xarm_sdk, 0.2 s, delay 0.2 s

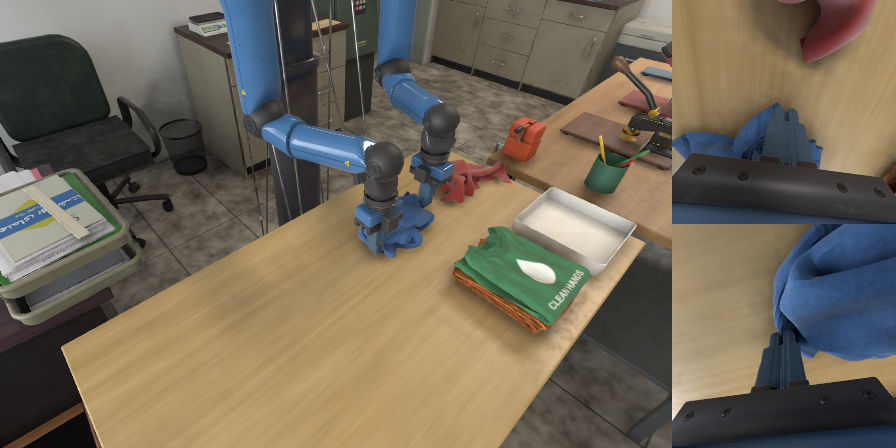R 393 -157 30, 1 0 -100, 9 100 0, 3. L 365 58 33, 0 0 -100, 100 -1 0, 3. Base. Camera 794 -645 650, -55 50 -66, 67 74 0
right.set_servo_cartesian([392.6, -156.7, 29.6, 179.9, 0.3, 175.1])
right.set_gripper_position(23)
left.set_servo_cartesian([364.8, 58.3, 32.9, 179.9, 0.1, 89.4])
left.set_gripper_position(24)
base.move(0.0, 0.0, 0.0)

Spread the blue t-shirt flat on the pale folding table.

right.set_servo_cartesian([386.7, -178.9, 62.3, 179.2, 1.5, 163.2])
right.set_gripper_position(33)
left.set_servo_cartesian([363.9, 68.6, 67.6, 178.2, 0.0, 89.5])
left.set_gripper_position(0)
base.move(-0.1, 0.1, 0.0)
